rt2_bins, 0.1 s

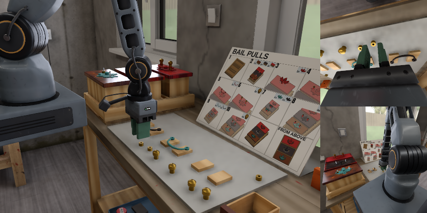R 310 -173 51, 0 0 -100, 12 99 0, 22. Base. Camera -81 -795 376, 56 76 -32, 80 -60 0

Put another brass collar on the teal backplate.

0 128 128 123 128 128 128 196 128 128 128
